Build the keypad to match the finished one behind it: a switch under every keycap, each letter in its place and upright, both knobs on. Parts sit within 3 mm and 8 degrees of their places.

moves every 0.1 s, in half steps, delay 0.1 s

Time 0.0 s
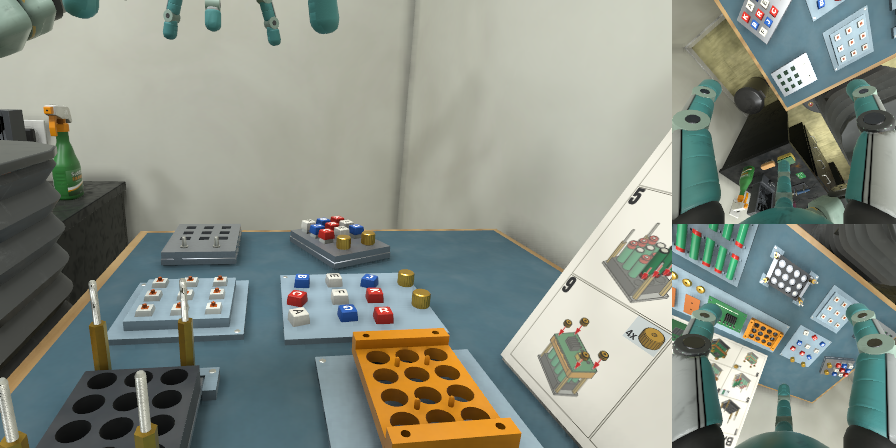C516 R484487315500600500485500599142t500418647i571541647m429541647e469452251 L463480411500600500515500401142t500582647i571459647m429459647e423445463

R498498499 L498498499
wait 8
R497498496 L496498498500502500500t500499500i499501500m501501500
R498498486 L496504494500510500500t500491500i492505500m508505500
R500498471 L495512487500522500500t500488500i490506500m510506500
R505498447 L494526475501536498500t500489500i490505500m510505500
R509498425 L493540463501550498500t500492500i490505500m509505500
R512498404 L492560447500560500500t500494500i490505500m510505500
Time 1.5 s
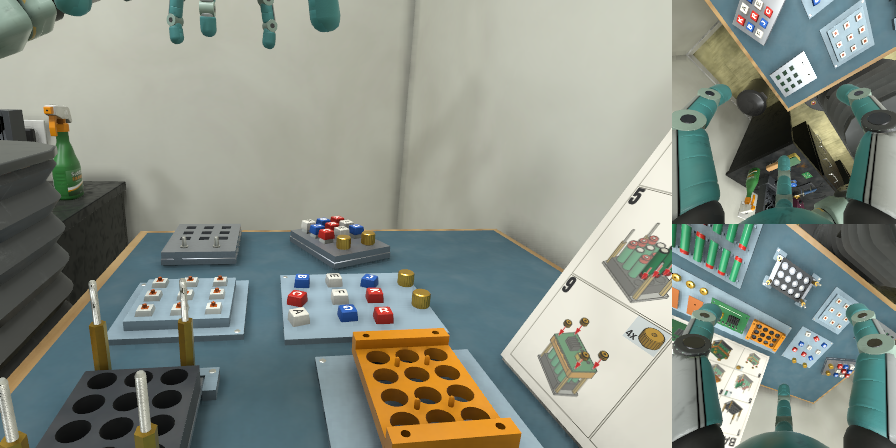C516 R484487312500600500485500599142t500418647i571541647m429541647e467452248 L463482409500600500506500400125t500570647i561465647m439465647e424446463

R514498391 L490578433500568500500t500495500i491506500m510506500
R514498391 L489596420500576500500t500495500i491506500m509506500
R515498399 L487608410498582499500t500493500i490506500m510506500
R510498418 L485614406498586499500t500492500i490506500m510506500
R507498439 L484618404497586501500t500492500i490506498m510506498
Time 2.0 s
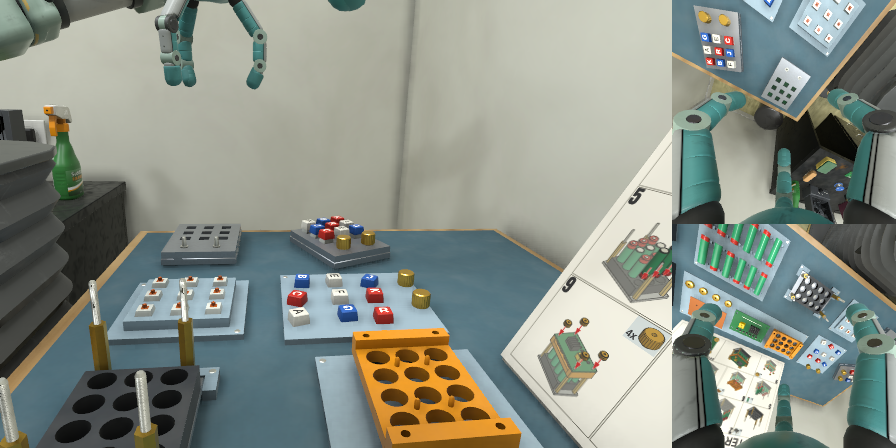C516 R488487292500600500485500599142t500418647i571541647m429541647e458453234 L461497397500600501461501408097t500561647i547473647m453473647e434453459

R504498464 L484618404500586500500t500492500i490506494m510506494
L484618402500584500500t500492500i490506490m510506490
L486618403498580499500t500492500i489506488m511506488
L485618406497576501500t500489494i490505491m510505491
L487618416497568501500t500488490i491505495m509505495
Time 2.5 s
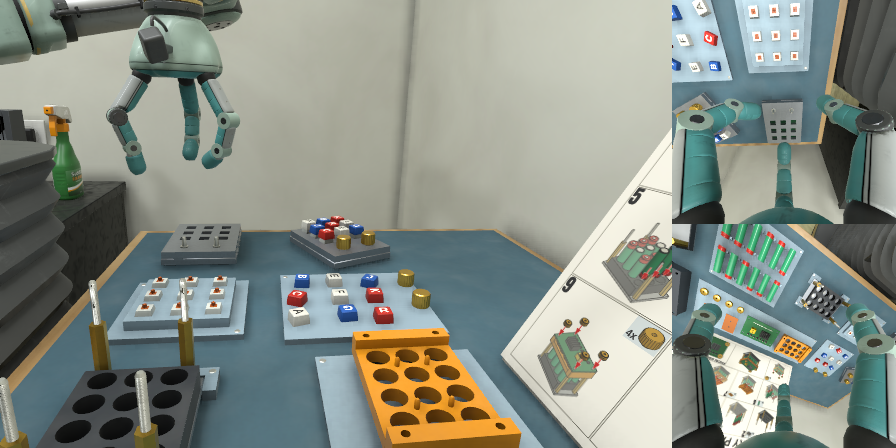C516 R489487284500600500485500599142t500418647i571541647m429541647e454453229 L459521377500600501416501445062t500548647i530483637m470483637e449464446

L487614430498560499500t500488488i492505498m508505498e549576428
L491602449498546499500t500488491i495503500m505503500
L492590470498532499500t500491495i496502500m504502500
L495568487498518499500t500493498i497501500
L495550496t500495499i498501500m502501500
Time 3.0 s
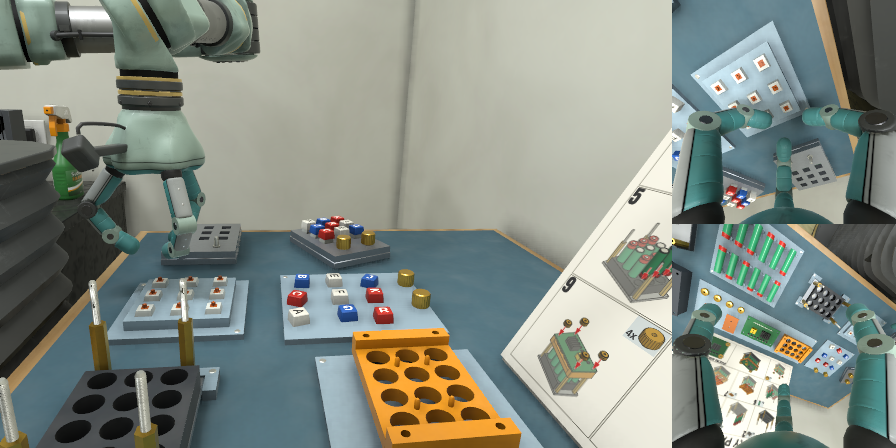C516 R489487284500600500485500599142t500418647i571541647m429541647e453453229 L457543364500600500402500481034t500529633i520489633m480489633e459478433

L496532500t500495500
L497518501t500497500m500501500
L496510503t500496499i497502498m503502498
Lt500497500i500501500m501500500
Lt500498499i497502499m503502499
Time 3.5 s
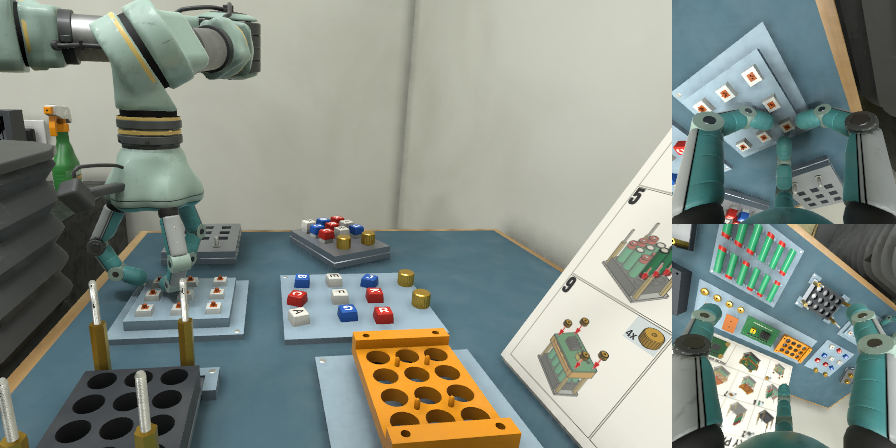C516 R489487284500600500485500599142t500418647i571541647m429541647e454453229 L457551363500600500401500485026t500522632i517490632m482490632e460483432

Lt500500501i501499501m499499501
L497498501
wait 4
R494494504 L496496503
hold
hold
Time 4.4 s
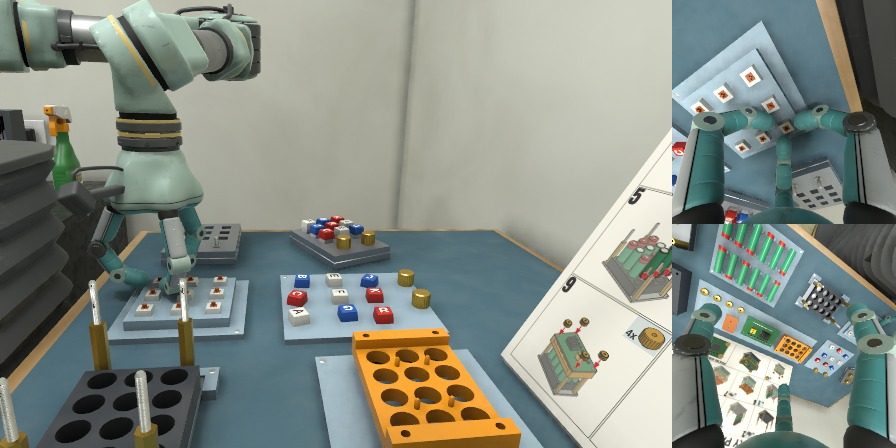C516 R489487284500600500485500599142t500418647i571541647m429541647e454453229 L457551363500600500401500485025t500521633i517490632m483490632e460483433

hold
hold
L496502503t500496499i497502500m503502500
L496504505t500494499i496503500m504503500
Lt500495500i496503500
L498502504500502500500t500496500i496503500m504502500
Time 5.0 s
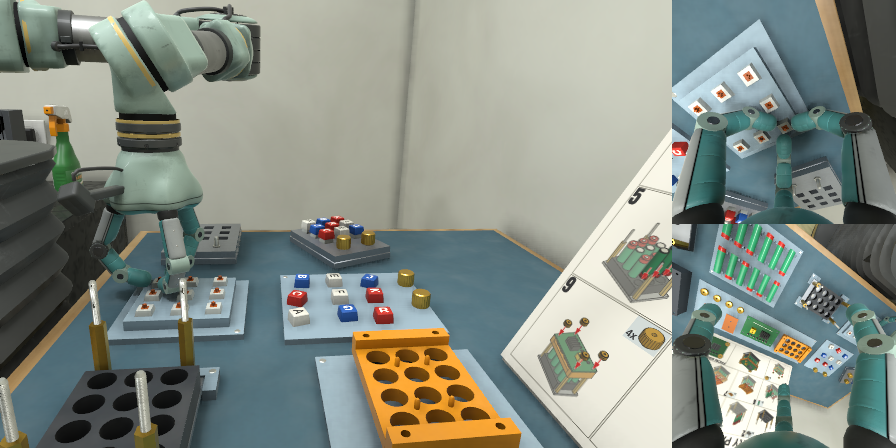C516 R489487284500600500485500599142t500418647i571541647m429541647e453453229 L456552363500600500401500485018t500517632i515492633m485492633e460483433

Lt500496500i496502500m504502500
L497498501t500496500i500499500m504502500
Lt500500499i497501498m502501498
L497498501t500498497i494503496m505503496
L497490501t500496496i491505494m508505494
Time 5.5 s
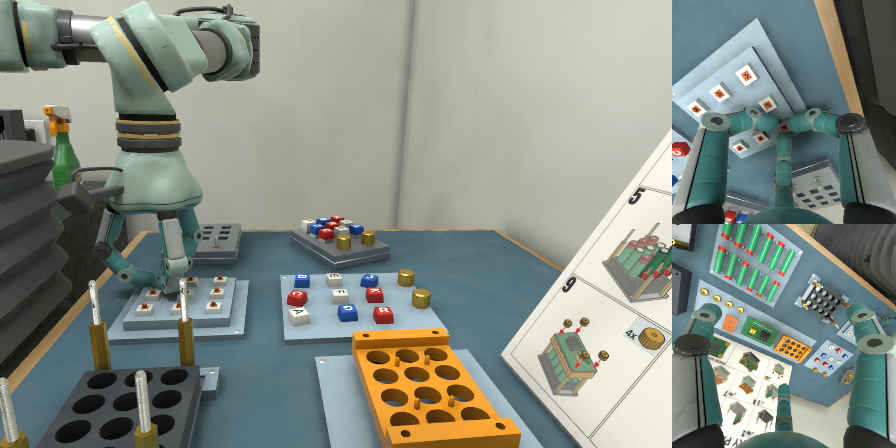C516 R488487284500600500485500599142t500418647i571541647m429541647e453453229 L456552364500600500401500485014t500514633i513492633m487493633e459483433

L496478503i491505494
L499462506
L501454516
L505454540
L511462570m509504494
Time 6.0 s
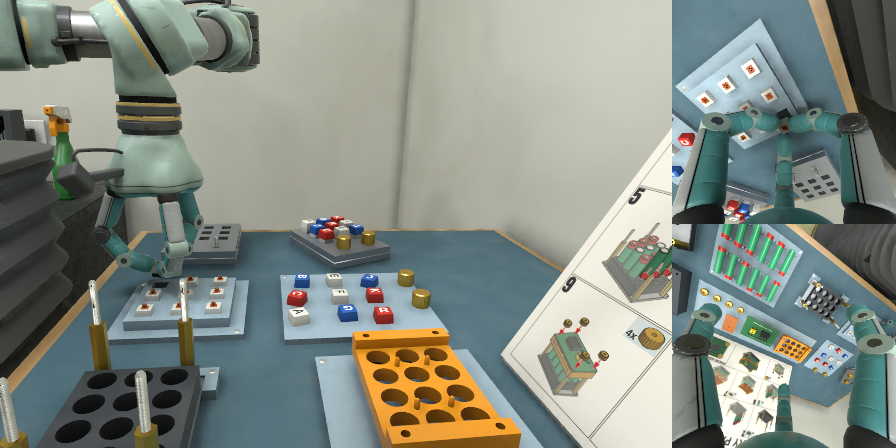C516 R489487284500600500485500599142t500418647i571541647m429541647e453453229 L457546365500600500401500486014t500514632i513493633m487493633e459480434

L518474606
L524484631500498500500
L524492640
L523498635
L520504618
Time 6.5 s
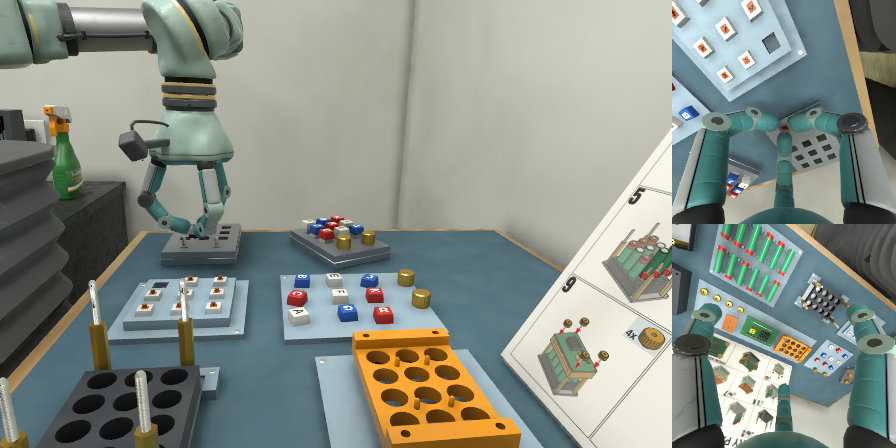C516 R489486284500600500485500599142t500418647i571541647m429541647e453453229 L461543389500600499401500485013t500514632i513493633m487493633e444475456

L516510596
L509518564
L504524537
L500522518
L500516509
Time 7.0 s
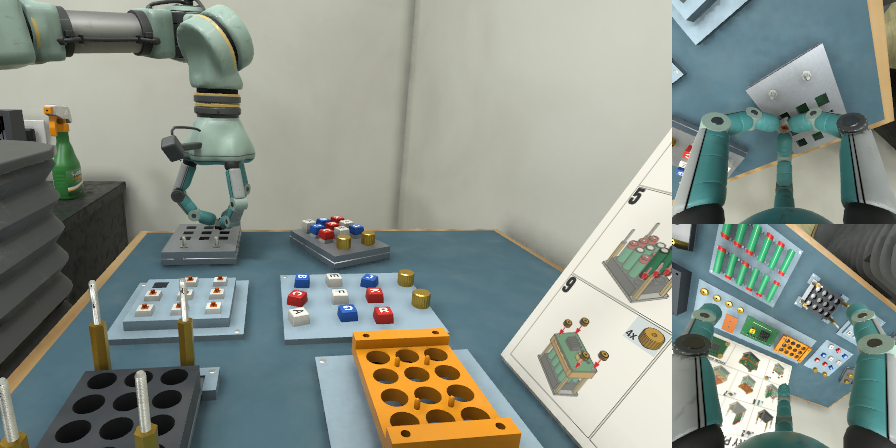C516 R488486284500600500485500599142t500418647i571541647m429541647e453453229 L464546402500600499401500485013t500514632i513493633m487493633e435476465

L498510504
hold
L498502499
hold
hold
hold
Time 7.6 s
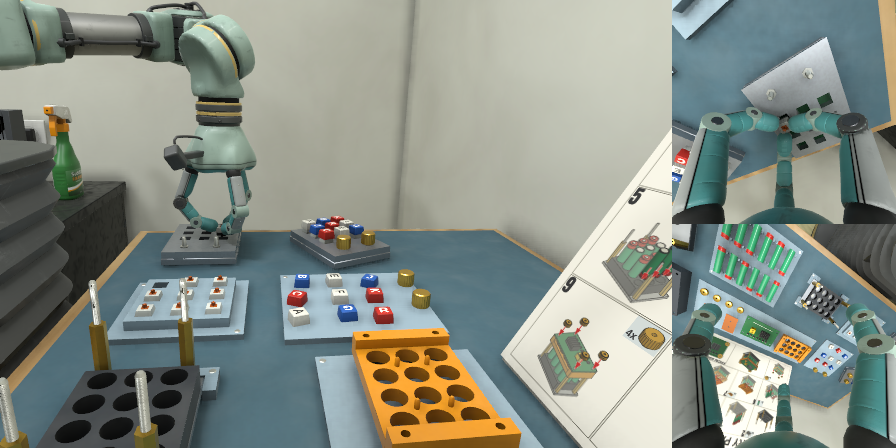C516 R489487284500600500485500599142t500418647i571541647m429541647e453453229 L464548402500600500401500485013t500514632i513493633m487493633e435477465

hold
L499500502t500494496i489506492m511504492
L500504504t500490494i485508488m516507488
L500508504t500490493i484509487m516508487
L499512502
L497516501
L498518499
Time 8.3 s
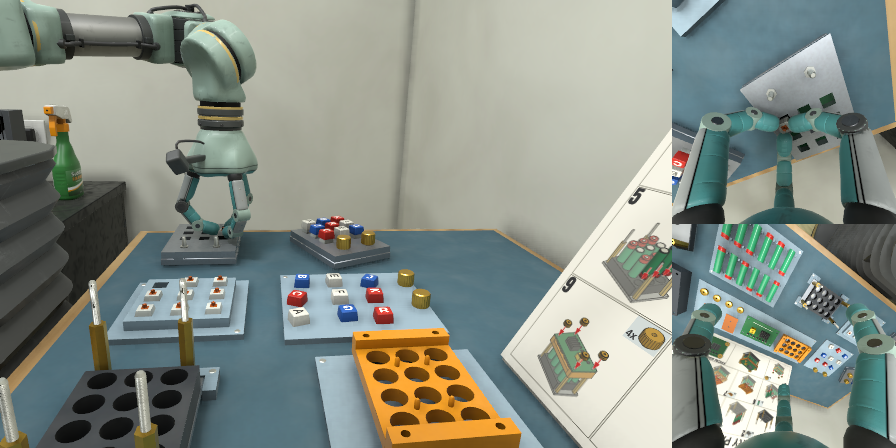C516 R489486284500600500485500599142t500418647i571541647m429541647e453453229 L464550403500600500401500485013t500514632i513493633m487493633e435478466

L498516499t500489493i483509487
L497514501
hold
L499510502
L499504502
L499498502
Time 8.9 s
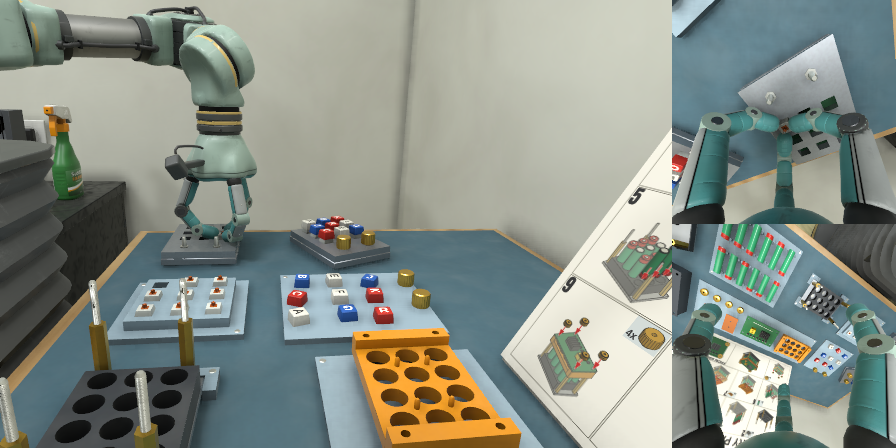C516 R488486284500600500485500599142t500418647i571541647m429541647e454453229 L464551403500600500401500485014t500514632i513493632m487493632e435479466

hold
hold
L497498501
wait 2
L497496501t500491494i487507491m512506491
L499492502t500497498i495502497m504502497e499504502
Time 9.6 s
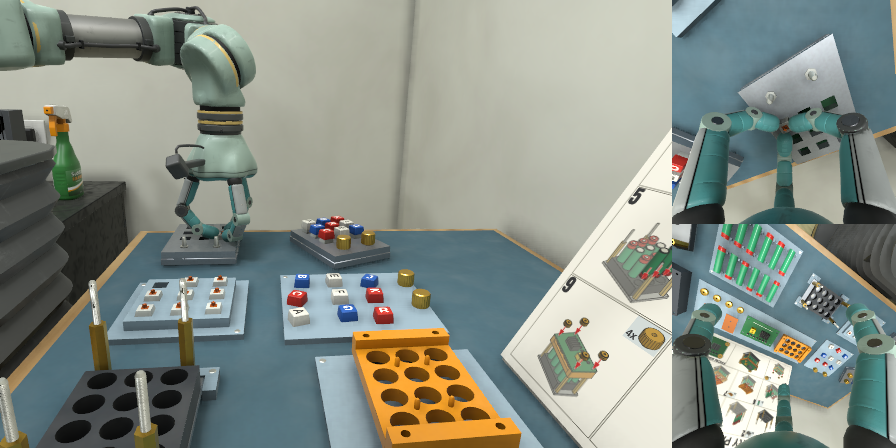C516 R489487284500600500485500599142t500418647i571541647m429541647e454453229 L464550403500600500401500485013t500515633i513493632m487493632e435479466

L497486501t500501500i501500500m499500500
L498478499t500502500i502499500m498499500
L497468492t500504500i504498500m496498500
L495464478t500505500i504497500m495497500
L492466452t500504500
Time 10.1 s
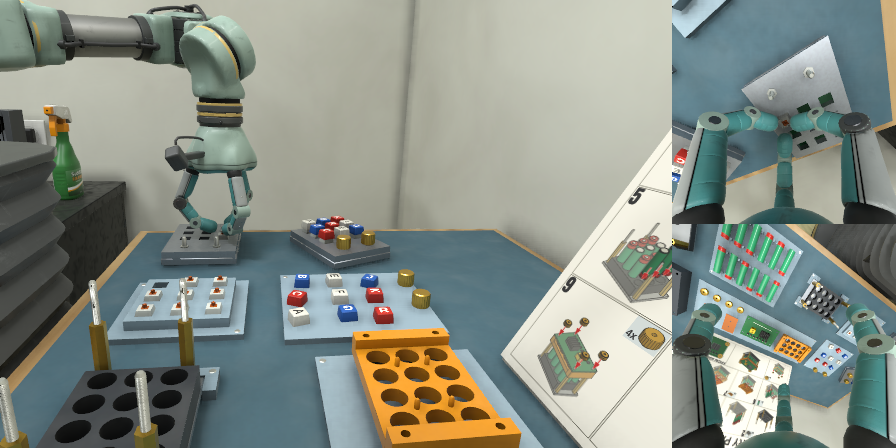C516 R488486284500600500485500599142t500418647i571541647m429541647e453453229 L464547402500600500401500485019t500517633i515492632m485492632e435478466

L487470425
L483480395
L479486371m500499500
L478492355
L478496350
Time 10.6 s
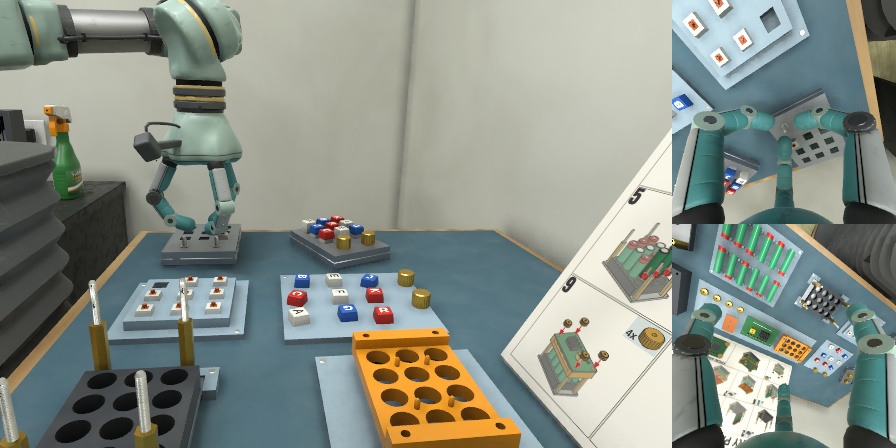C516 R489486284500600500485500599142t500418647i571541647m429541647e453453229 L462543385500600500401500485025t500521633i517490632m482490632e445476455

L477504361
L479512377
L483522406
L486530431
L492534461e517534459
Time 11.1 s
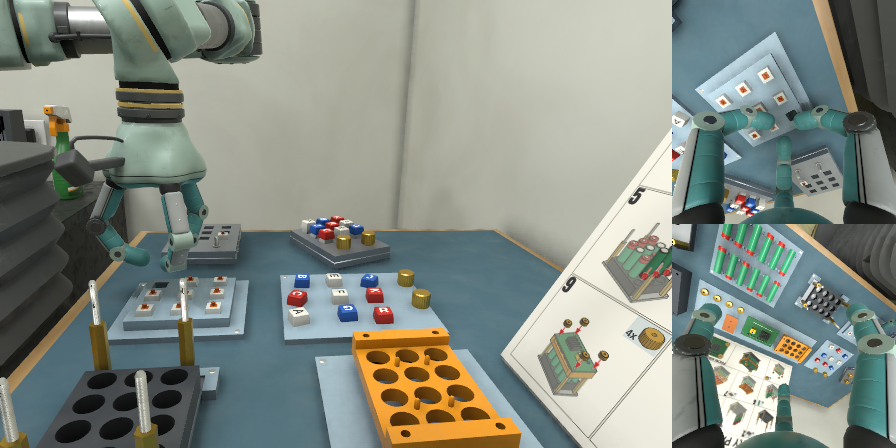C516 R489487284500600500485500599142t500418647i571541647m429541647e453453229 L458545360500600500401500485025t500521633i517490632m482490632e460477430

L495532482e509532482
L496524494e504528497
L498514499
L497508501
hold
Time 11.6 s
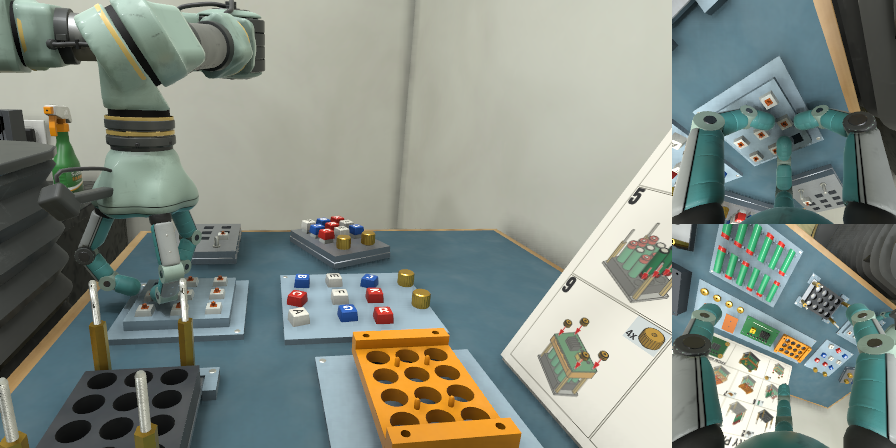C516 R489486284500600500485500599142t500418647i571541647m429541647e454453229 L458550356500600500401500485025t500521633i517490632m482490632e462483425

hold
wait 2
L498502499500502500500t500495500i496502500m504502500
L498506499
Lt500495500
Lt500496500i496502500m504502500
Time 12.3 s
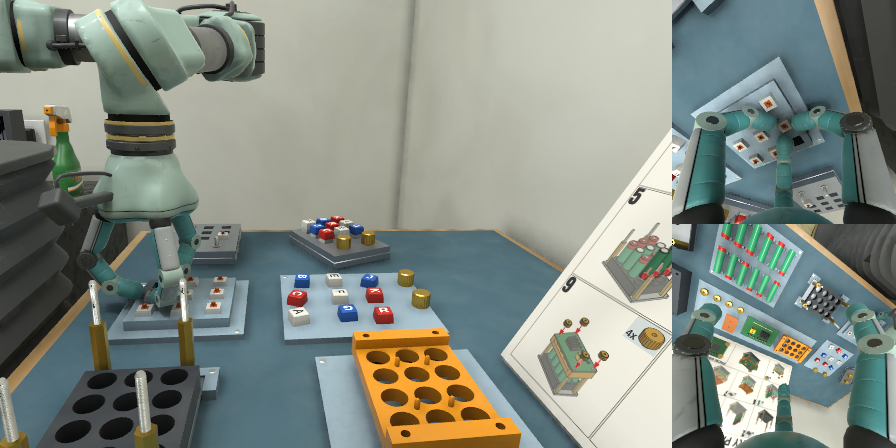C516 R489487284500600500485500599142t500418647i571541647m429541647e453453229 L458551356500600500401500485019t500517633i515492632m485491632e463484425

Lt500496500i496502500m504502500
hold
L499500502t500500499i498501499m502501499
L499498502t500498497i495503496m505503496
L499490502t500495496i492504494m508505494
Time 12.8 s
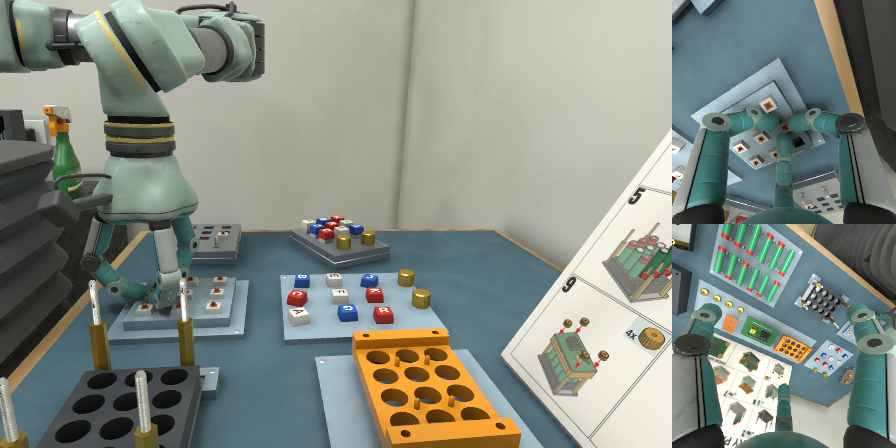C516 R488487284500600500485500599142t500418647i571541647m429541647e453453229 L458552355500600500401500486014t500514633i513493633m487492633e463484425

L499480502m508504494
L499464506
L499454515
L501452540
L505458569
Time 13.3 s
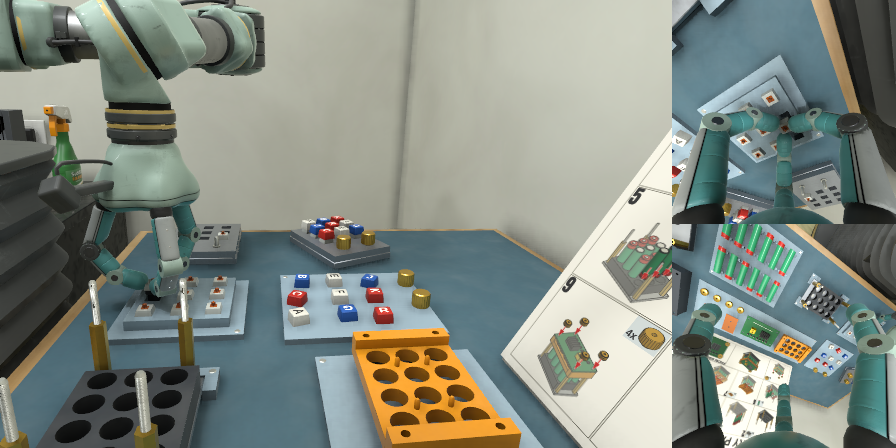C516 R489487284500600500485500599142t500418647i571541647m429541647e453453229 L458548356500600500401500486014t500514632i513493633m487493633e462481426

L509472608
L513482637
L513492659
L512496667
L511500660e392498630
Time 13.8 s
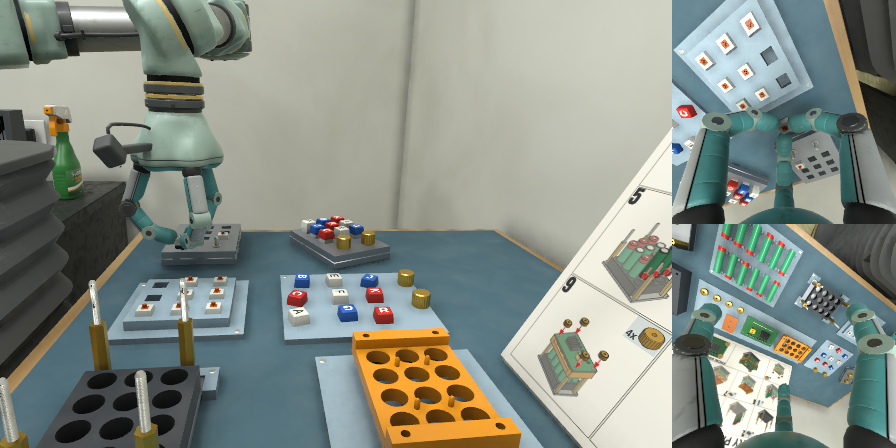C516 R489487284500600500485500599142t500418647i571541647m429541647e454453229 L460542376500600500401500486013t500514632i513493633m487493633e452475446

L510502646e398506609
L511506622e415508581
L508510599
L504518566
L502524538
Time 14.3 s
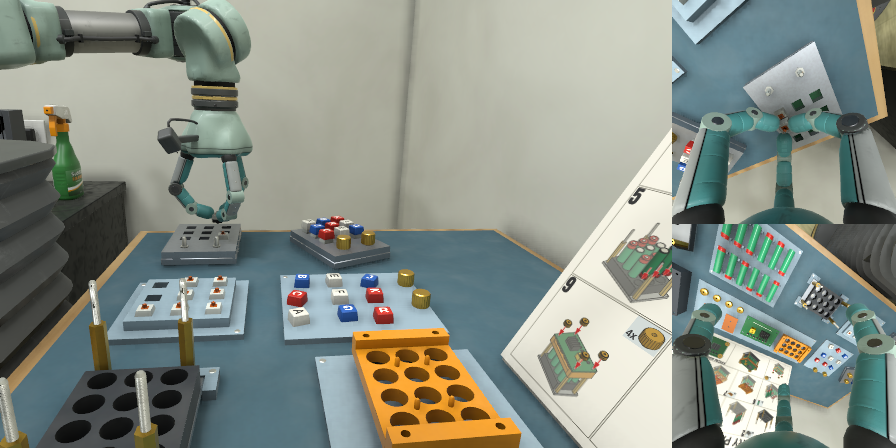C516 R488486284500600500485500599142t500418647i571541647m429541647e453453229 L463543404500600499401500486013t500514632i513493633m487493633e433476467

L500524518
L501516507501498498500
L499510502
hold
hold
